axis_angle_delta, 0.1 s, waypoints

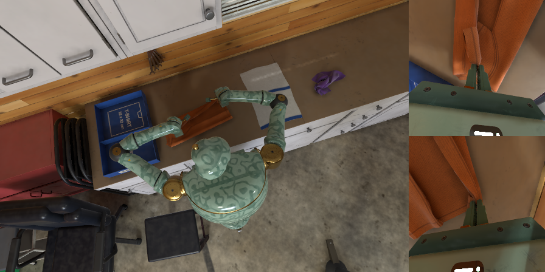R 566 -129 42, 43 6 -90, 90 11 43, 4. L 449 171 71, 31 4 -95, -94 -11 -31, 5. Base. Camera -66 22 1246, 33 1 -94, -29 -95 -11

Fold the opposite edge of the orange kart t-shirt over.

right position: -0.2 0.0 -0.2; rotation: 0.09 -1.00 0.03 1.2; gripper: 0.0
left position: -0.8 -0.1 -0.8; rotation: -0.05 1.00 0.00 0.6; gripper: 0.6
base: 0.0 0.0 0.0
